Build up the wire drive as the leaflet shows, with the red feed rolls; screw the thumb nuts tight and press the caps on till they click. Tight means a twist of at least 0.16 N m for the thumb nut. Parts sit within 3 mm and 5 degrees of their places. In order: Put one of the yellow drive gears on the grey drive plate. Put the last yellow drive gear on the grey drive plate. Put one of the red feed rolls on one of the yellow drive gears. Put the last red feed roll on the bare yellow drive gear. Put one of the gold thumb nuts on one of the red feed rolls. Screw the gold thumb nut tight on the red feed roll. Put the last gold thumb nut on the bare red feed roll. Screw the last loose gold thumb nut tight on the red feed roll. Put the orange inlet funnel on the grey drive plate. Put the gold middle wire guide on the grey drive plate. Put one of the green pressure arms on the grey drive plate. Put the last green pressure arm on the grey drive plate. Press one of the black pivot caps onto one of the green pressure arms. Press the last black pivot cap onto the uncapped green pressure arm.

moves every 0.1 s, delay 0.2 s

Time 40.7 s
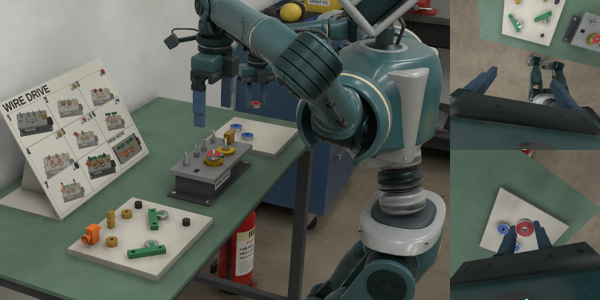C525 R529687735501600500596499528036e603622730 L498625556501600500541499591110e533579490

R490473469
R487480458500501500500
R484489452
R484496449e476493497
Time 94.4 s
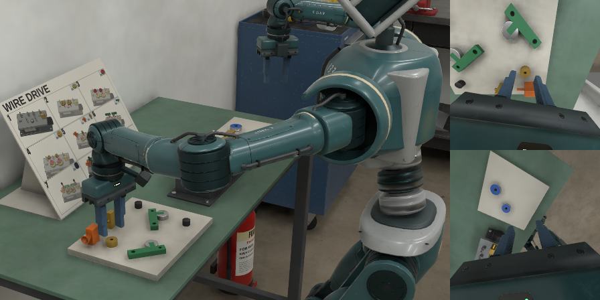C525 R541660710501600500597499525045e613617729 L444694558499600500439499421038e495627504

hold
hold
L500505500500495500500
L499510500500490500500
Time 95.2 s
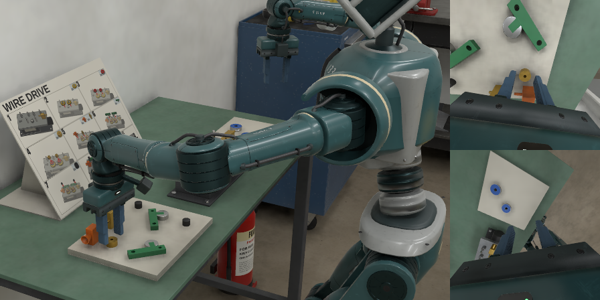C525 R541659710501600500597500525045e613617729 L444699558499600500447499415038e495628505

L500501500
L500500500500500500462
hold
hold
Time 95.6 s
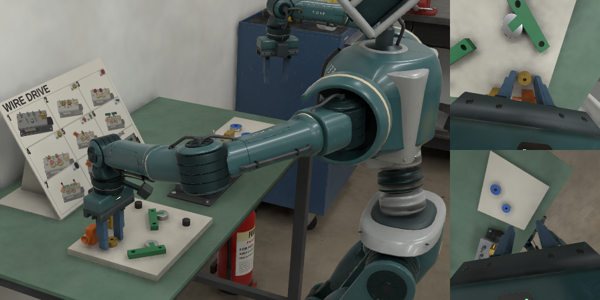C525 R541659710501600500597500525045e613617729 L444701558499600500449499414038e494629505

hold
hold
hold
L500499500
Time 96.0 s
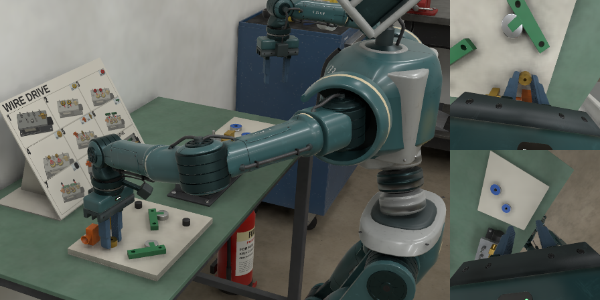C525 R541659710501600500597500525045e613617729 L444701558499600500449499414025e494629505

L500493501
L500486501
L500476500
L500469499
L500472499
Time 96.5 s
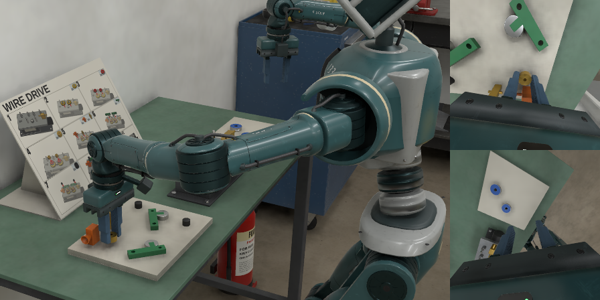C525 R541659710501600500597500525045e613617729 L444697558499600500449499414025e494628505

L500480500
L500490500
hold
hold
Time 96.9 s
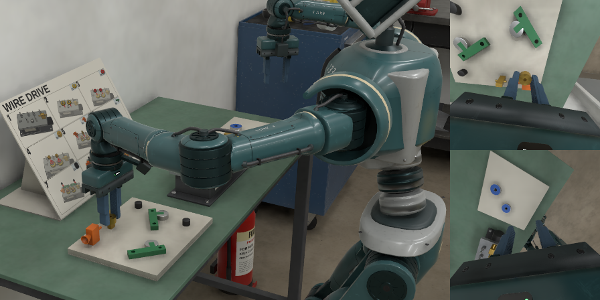C525 R541659710501600500597500525045e613617729 L444687558499600500449499414025e495625504

L501493501
L503484504500498500500
L510476513500493500500
L516474522500487500500
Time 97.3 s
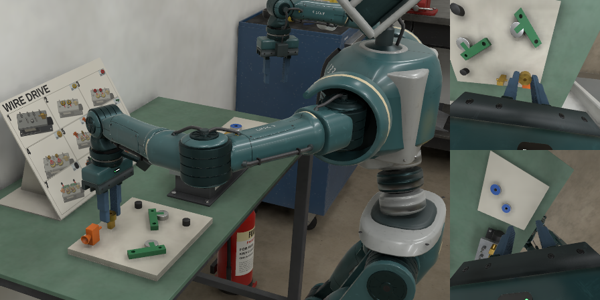C525 R541659710501600500597499525045e613617729 L444684558499600500449499414025e495625504

L521480529500484500500
L523490532500483500500e493494512
L524496532500482500500e492493515
L524498532500481499500
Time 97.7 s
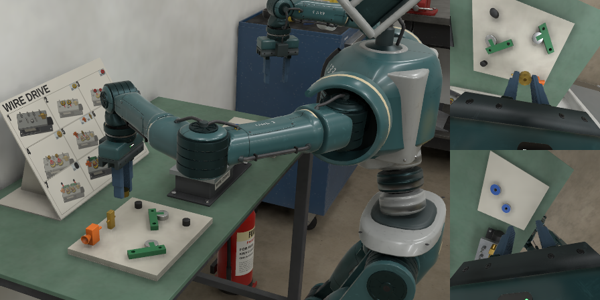C525 R541659710501600500597499525045e613617729 L451675568498600500467499406025e494622506

L525499532500481499500
L525498532501482500500
L525499532501482500500
L524500532500482500500
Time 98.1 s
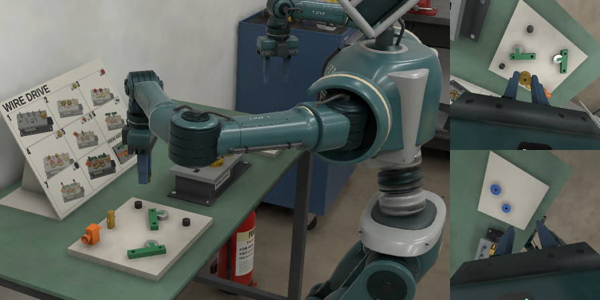C525 R541659710501600500597499525045e613617729 L462674583499600499494499400025e490620513

L524500533500482500500
L524499533500481500500
L525499532500481500500
L525499532500482500500
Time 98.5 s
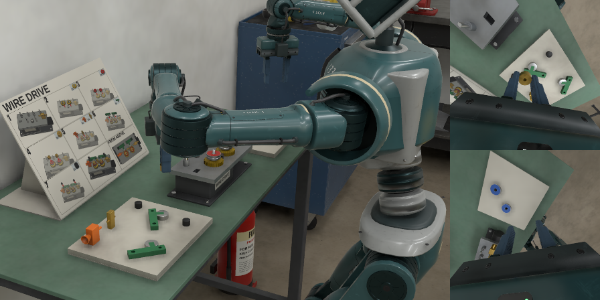C525 R541659710501600500597499525045e613617729 L472674597499600499522499402025e486619523

L524499532501482500500
L524499532501482500500e497494532
Re500498500 L524499532500481499500e498494533
L524499532500481499500
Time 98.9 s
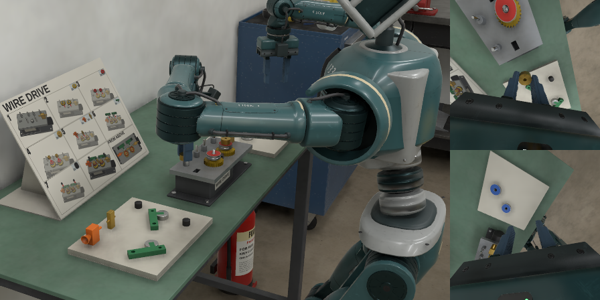C525 R541660710501600500597499525045e613617729 L483674612499600499548500412025e483619535

L524500532501482500500
L523501531501482500500
L520501527500484500500
L516503522500488500500
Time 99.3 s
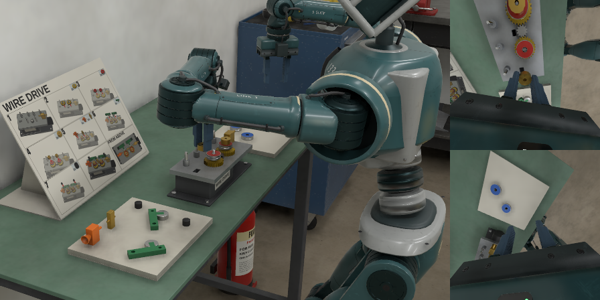C525 R541659710500600500597500525045e613616729 L493673626499600499570500429025e482617550

L510506513500493500500
L504507505500497500500
L500505501
L500503500
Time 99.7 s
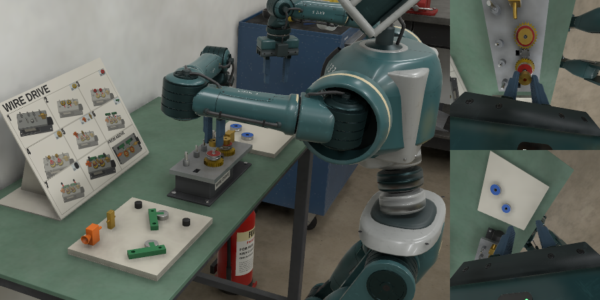C525 R541660710501600500597500525045e613616729 L498675635500600498580499440025e483617561

hold
L500501500
hold
hold
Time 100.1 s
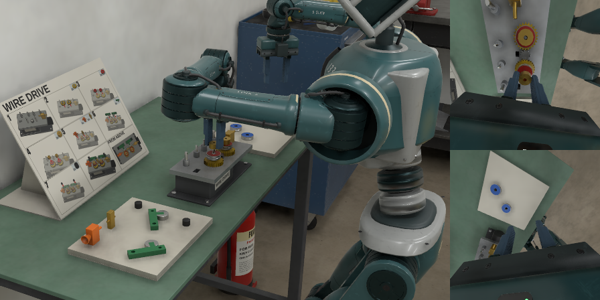C525 R541659710501600500597500525045e613616729 L498677635500600499580499441025e483618561

hold
L501502500501500500500
L500504500
L500506500
L500507500500500501500
L500506500
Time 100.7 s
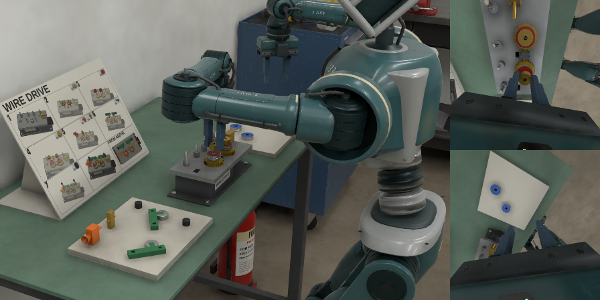C525 R541659710501600500597500525045e613616729 L499678635500600499580500441025e483619561

hold
hold
hold
hold
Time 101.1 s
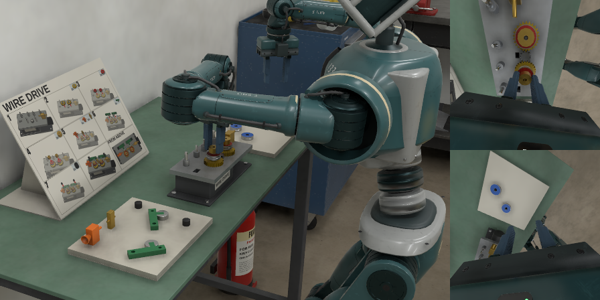C525 R541659710501600500597500525045e613616729 L498680635499600499580501441025e483620561

L501501500500522500500
L501501500500544500500
L501501500499553500500
L501501500499554500500
L501501500500554500500
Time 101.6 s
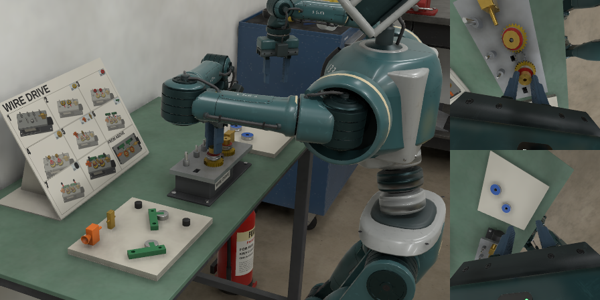C525 R541659710501600500597500525045e613616729 L498680634499600500550501413025e483620561

L501501500500554500500
L501501500499554500500
L501501500499554501500
L501501500500554501500
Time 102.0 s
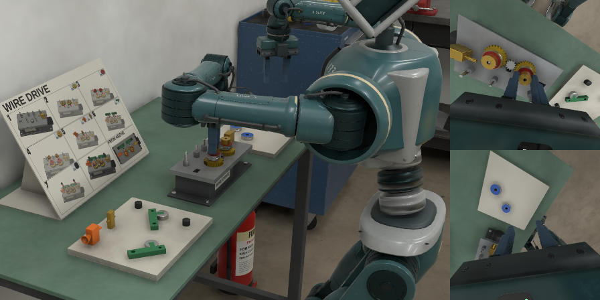C525 R541659710501600500597499525045e613616729 L498680634498600500472500404025e483621561

L500501500500554500500e500498499
L500501500499554500500
L500501500499554500500
L501501500499554500500
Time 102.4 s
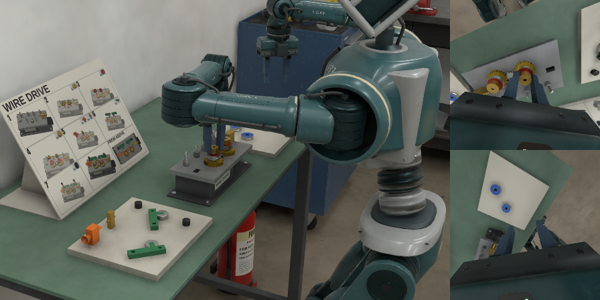C525 R541660710501600500597499525045e613617729 L497680635498600502411499454025e483621561

L501501500500554500500
L501501500500553500500
L501501500500553501500
L501501500500554501500
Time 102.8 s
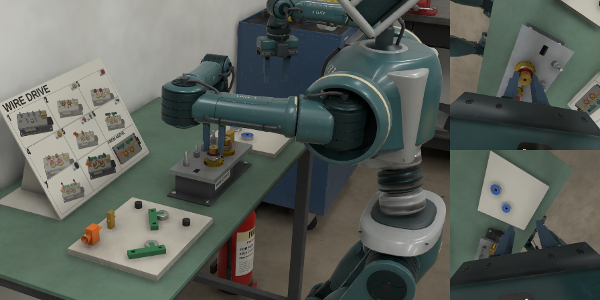C525 R541659710501600500597500525045e613617729 L497680635499600502406499533025e483621561

L501501500499554500500
L501501500499553500500
L501500500500553500500
L501500500500554500500
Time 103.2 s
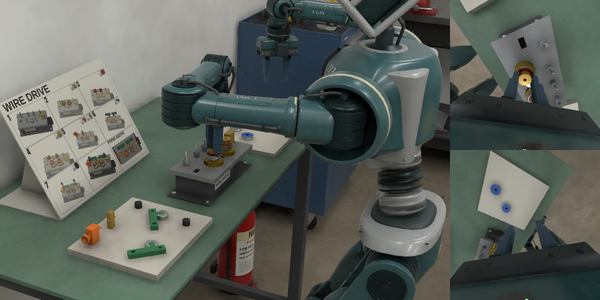C525 R541659710501600500597500525045e613617729 L497680635500600501458499591025e483622561

L501500500499554500500e500498500
L501500500499553501500
L501500500500553501500
L501500500499554500500
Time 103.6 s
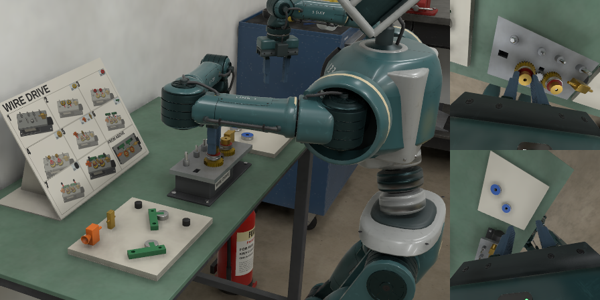C525 R541659710501600500597500525045e613616729 L498680635501600501537499593025e483622561

L501500500499550500500
L501500500500531500500
L501500500500511500500
hold
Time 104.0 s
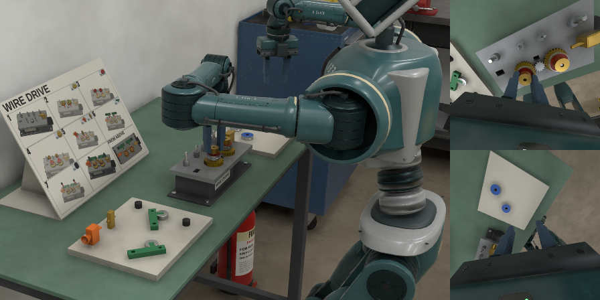C525 R541660710501600500597499525045e613616729 L498680635500600500590500544025e483622561

hold
L501500500500500500514
L501500500500500500507
hold
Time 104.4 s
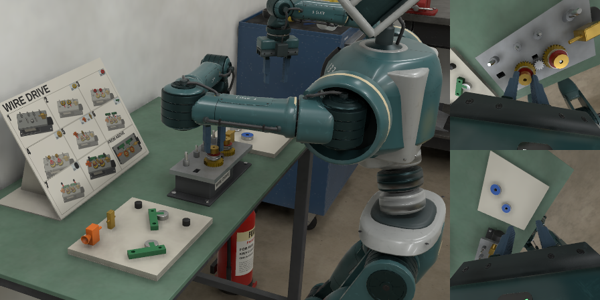C525 R541659710501600500597499525045e613616729 L498680635500600500592500540025e483622561

hold
L499500500500498500500
L499501500500492500500
L499501500500483500500
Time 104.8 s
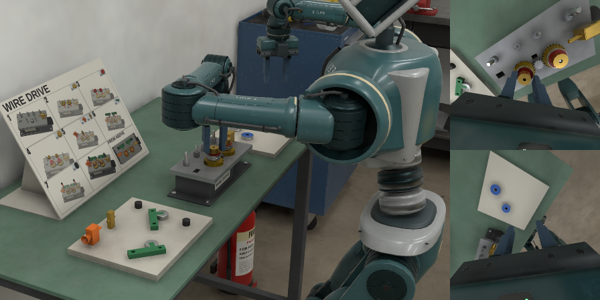C525 R541659710501600500597500525045e613616729 L499680635500600500592500540032e483623561

L500501500500468500500
L500500500500455500500
L500500500500449500500e500498500
L500500500501448500500
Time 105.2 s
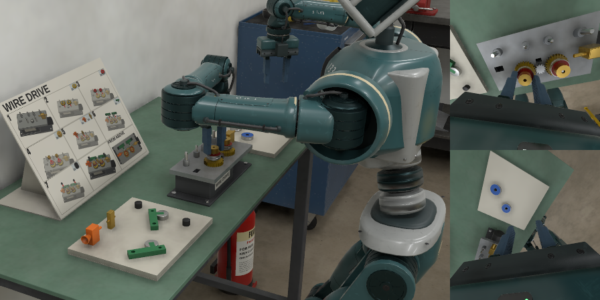C525 R541659710501600500597500525045e613616729 L498680635500600500571500570032e483623561

L500500500501448500500
L500500500501448499500
L500500500500448499500
L500500500500448499500e500495499
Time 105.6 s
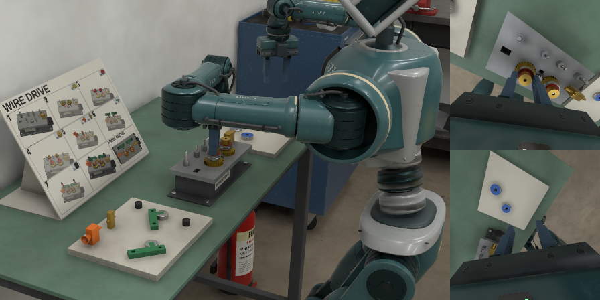C525 R541659710501600500597500525045e613616729 L498680635500600501501499600032e483622561

L500500500500448500500
L500500500500448500500
L500500500501448500500
L500500500501448500500
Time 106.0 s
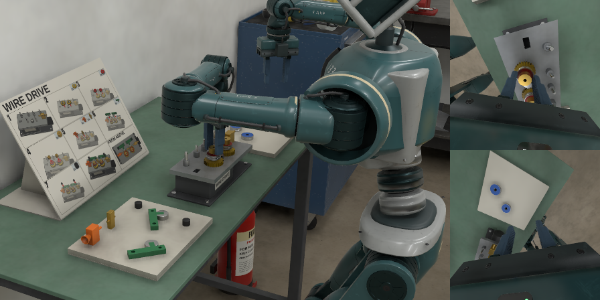C525 R541660710501600500597500525045e613617729 L497680635500600501430499572032e483621561

L500500500500448500500
L500500500500448500500
L500500500500448500500
L500500500501448500500
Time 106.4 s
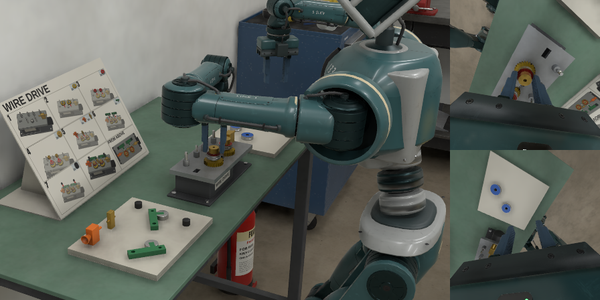C525 R541659710501600500597500525045e613617729 L497680635499600502400499501032e483621561

L500500500501448499500
L500500500500449499500
L500500500500448500500
L500500500500448500500
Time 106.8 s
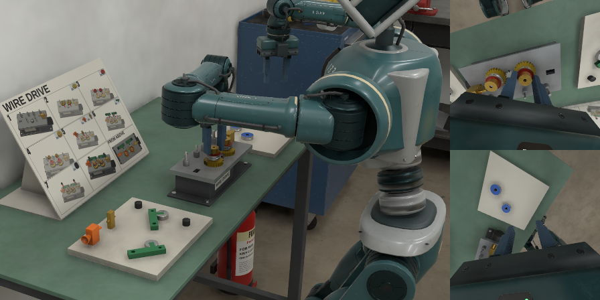C525 R541659710501600500597500525045e613617729 L498680634498600501428500430032e483622561

L500500500500448500500
L500500500500448500500e500497500
L500500500501448500500
L500500500501448500500
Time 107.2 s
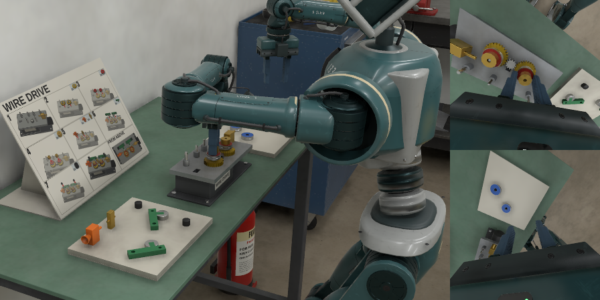C525 R541659710501600500597500525045e613617729 L498680634498600500498500400032e483622561

L500501500500448499500
L500500500500452499500
L500500500500470500500
L500500500500489500500
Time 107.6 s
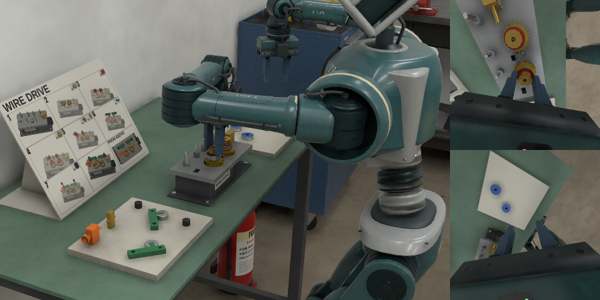C525 R541660710501600500597499525045e613616729 L498680635499600499569500427032e483621561

hold
L500500500500500500468
hold
hold
